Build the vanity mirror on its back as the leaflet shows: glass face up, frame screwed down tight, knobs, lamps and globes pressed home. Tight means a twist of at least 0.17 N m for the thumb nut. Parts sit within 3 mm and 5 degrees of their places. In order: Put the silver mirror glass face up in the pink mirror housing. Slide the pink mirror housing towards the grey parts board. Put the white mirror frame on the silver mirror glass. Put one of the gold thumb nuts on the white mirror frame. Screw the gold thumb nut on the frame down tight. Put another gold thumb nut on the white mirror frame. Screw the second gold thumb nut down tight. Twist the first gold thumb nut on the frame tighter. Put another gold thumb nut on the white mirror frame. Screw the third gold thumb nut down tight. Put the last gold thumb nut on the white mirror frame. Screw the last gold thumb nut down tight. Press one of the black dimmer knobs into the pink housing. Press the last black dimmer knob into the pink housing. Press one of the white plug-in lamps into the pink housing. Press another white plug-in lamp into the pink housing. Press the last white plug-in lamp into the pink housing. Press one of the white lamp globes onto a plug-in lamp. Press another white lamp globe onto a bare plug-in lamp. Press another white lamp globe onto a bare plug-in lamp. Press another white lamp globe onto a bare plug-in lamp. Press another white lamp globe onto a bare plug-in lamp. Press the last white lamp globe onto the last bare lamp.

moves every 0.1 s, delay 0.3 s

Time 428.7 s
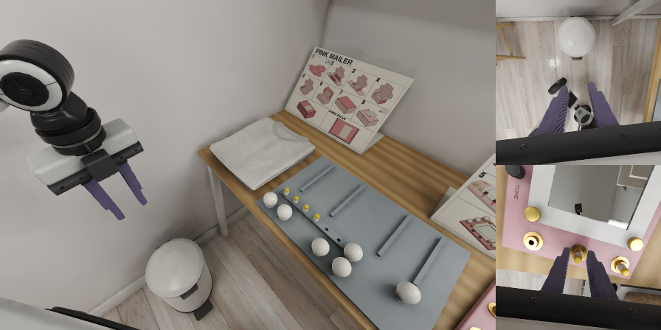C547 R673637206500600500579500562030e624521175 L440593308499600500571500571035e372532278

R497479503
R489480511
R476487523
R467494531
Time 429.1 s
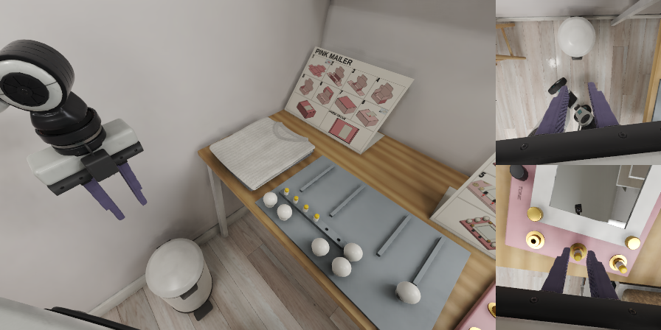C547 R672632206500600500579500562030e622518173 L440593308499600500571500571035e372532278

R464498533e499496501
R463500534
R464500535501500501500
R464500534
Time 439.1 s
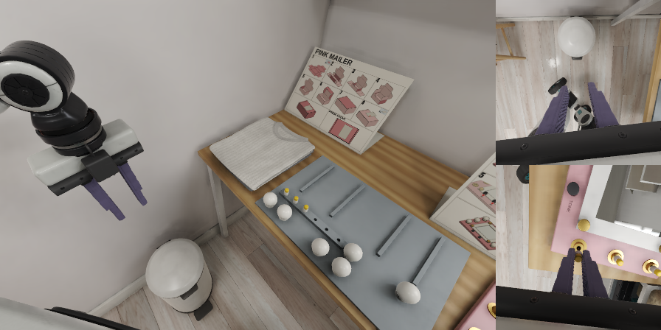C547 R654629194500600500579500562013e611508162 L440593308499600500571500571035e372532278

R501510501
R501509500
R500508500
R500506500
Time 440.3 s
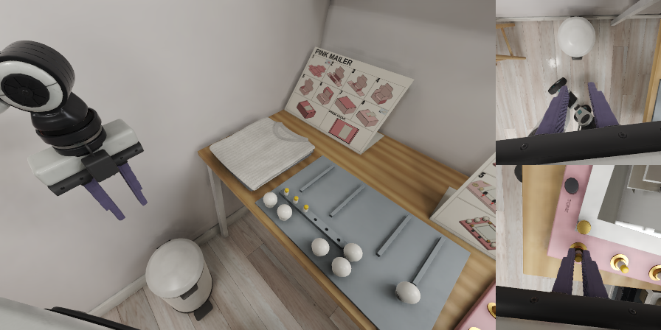C547 R654636194499600500579501562013e615512165 L440593308500600500571500571035e372532278

hold
R501502501
R501503501
R501504502
R501504502
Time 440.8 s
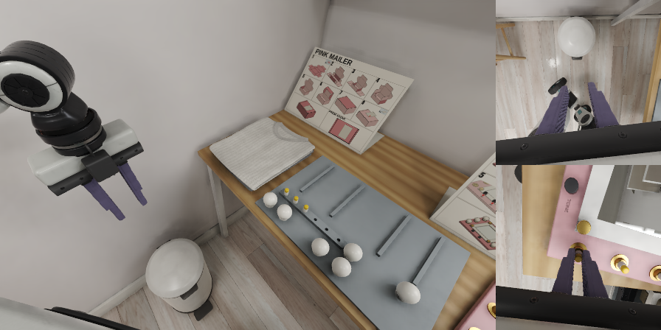C547 R654636194499600500579501561013e615512165 L440593308500600500571500571035e372532278

R501505501
R501505502
hold
R501506501
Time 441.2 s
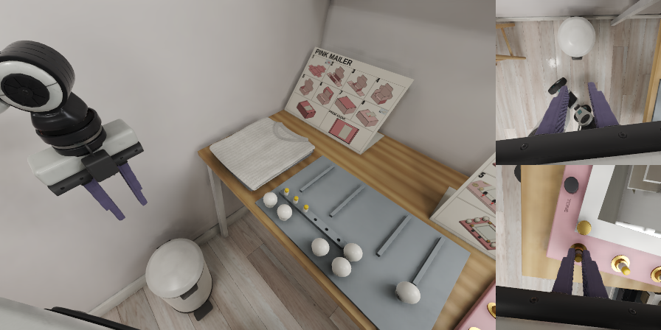C547 R654637194499600500579501561013e616513165 L440593308500600500571500571035e372532278

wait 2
R501505502
R501504502
R501502501
R501500501
R501498501
hold
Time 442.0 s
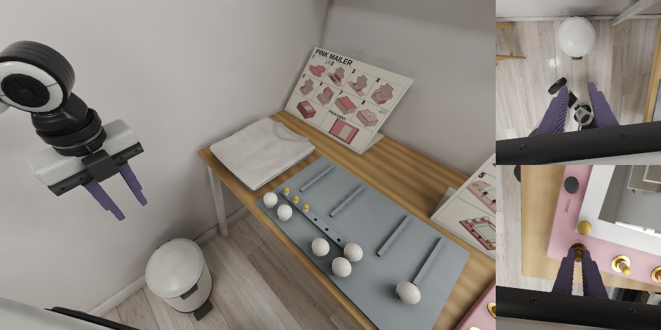C547 R654637194499600500579500561013e616513165 L440593308500600500571500571035e372532278

R501497501
hold
hold
hold
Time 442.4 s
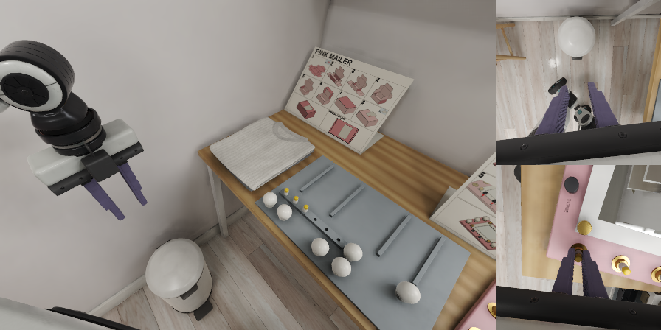C547 R654637194499600500579500562013e615512165 L440593308499600500571500571035e371532278

R501499501
R501497501
R501495501
R501494501
R501494501
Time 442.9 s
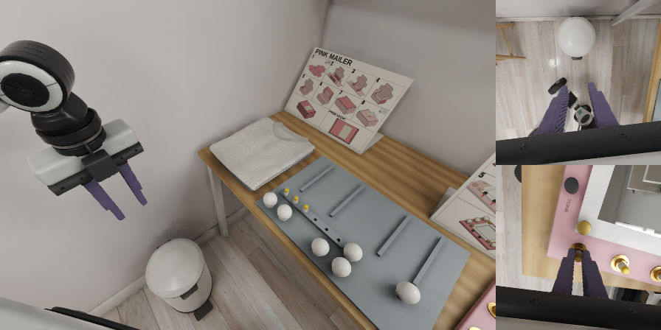C547 R654636194499600500579501562013e615512165 L440593308499600500571500571035e372532278

R500494500
R499495499
hold
R500499500
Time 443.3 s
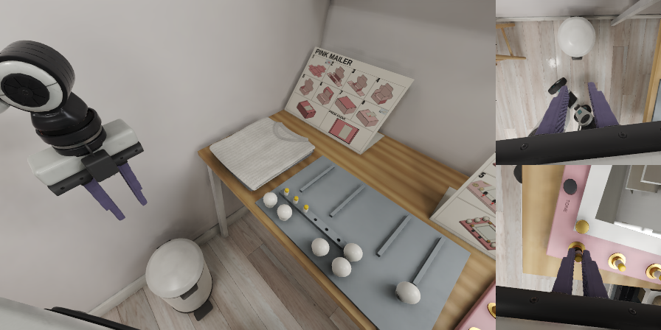C547 R655634195500600501579500562013e614511164 L440593308499600500571500571035e372532278

hold
hold
hold
R499502499
R499503499
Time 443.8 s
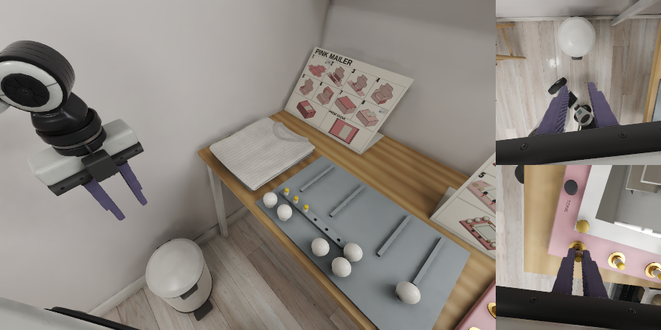C547 R655633195499600500579500562013e613510164 L440593308499600500571500571035e372532278

R499504499
R499505499
R499504500
R500504500
R500503500
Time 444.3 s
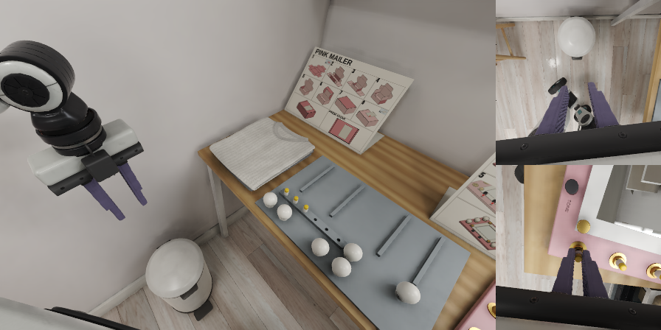C547 R654634194499600501579500562013e614511164 L440593308499600500571500571035e372532278

R500502500
hold
hold
hold
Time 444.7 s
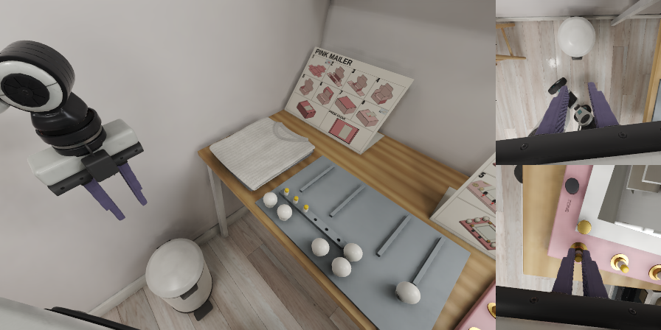C547 R654636194500600501579500562013e614511165 L440593308499600500571500571035e372532278

R500501500
R500502500
R500504500
R500505500
R500505500
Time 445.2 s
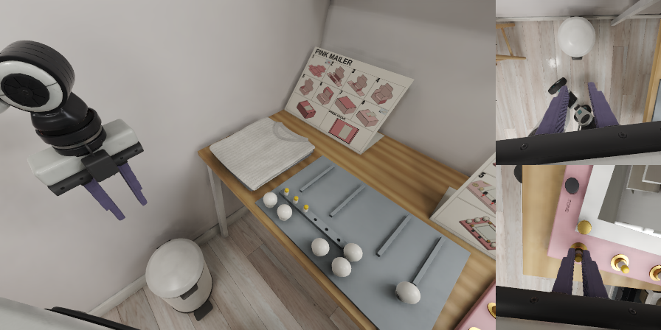C547 R654636194500600501579500562013e615512165 L440593308499600500571500571035e372532278

R500505500
R500506500e501505499
hold
R500507500
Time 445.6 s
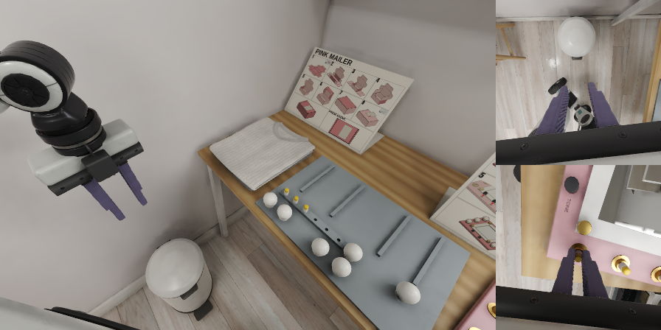C547 R655638194500600500579500562013e616512165 L440593308500600500571500571035e372532278

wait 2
R500506500
R500505500
R500504500
R500502500
R500501500
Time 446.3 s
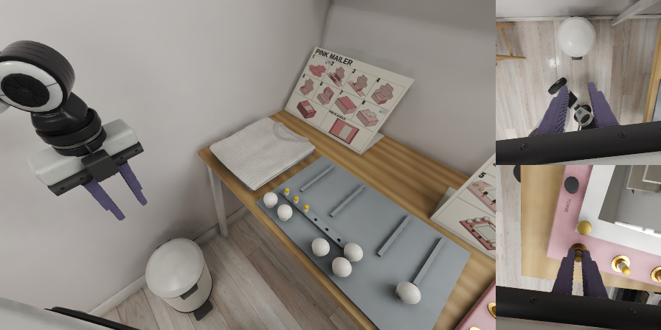C547 R654637194500600500579500562013e615513165 L440593308500600500571500571035e372532278

R500499500
R500498500
hold
R500497500
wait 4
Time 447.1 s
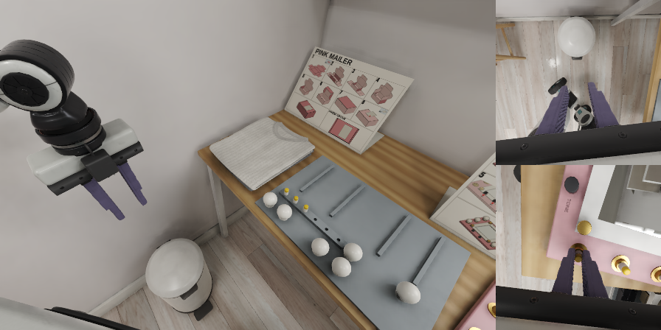C547 R654637194500600500579500562013e615512164 L440593308499600500571500571035e372532278

hold
R500499501
R500497501
R500494500
R500493500
R500494500
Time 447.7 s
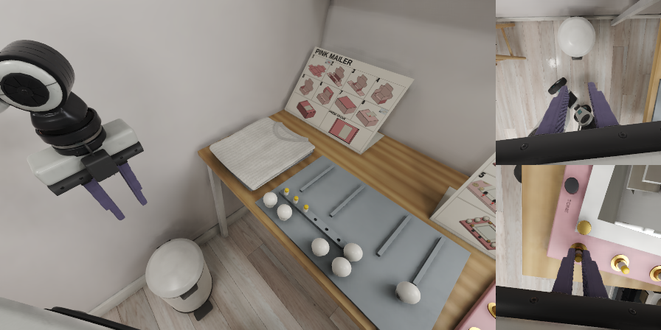C547 R654636194499600500579500562013e614512164 L440593308499600500571500571035e372532278

R500496500
hold
hold
hold
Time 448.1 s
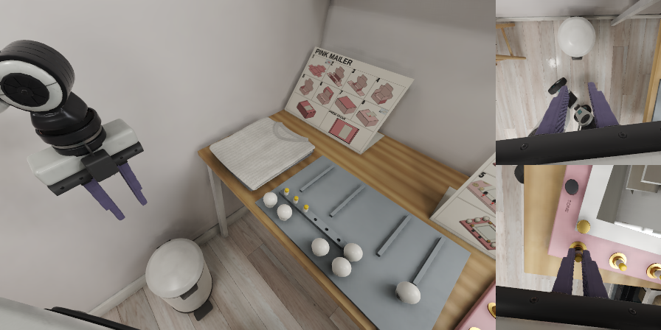C547 R654633194500600500579500562013e613511164 L440593308499600500571500571035e372532278

R500502499
R500505499
R500506500
R500505500
R500504500
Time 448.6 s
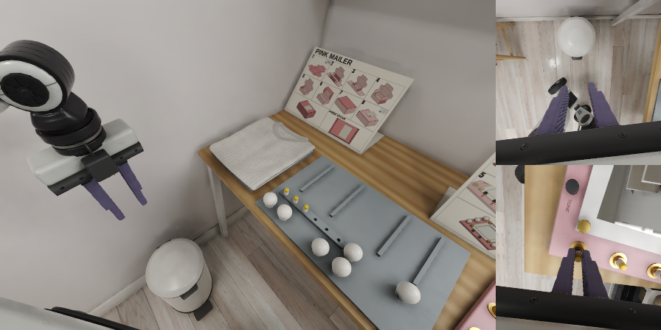C547 R654634194499600501579500562013e614511164 L440593308499600500571500571035e372532278

R500503500
hold
hold
hold
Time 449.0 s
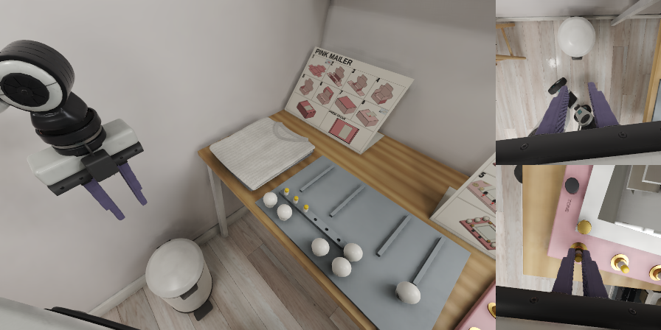C547 R654636194499600501579500562013e614512164 L440593308499600500571500571035e372532278

R500501500
R500502500
R501503500
R501504500
R500504500
R501504500
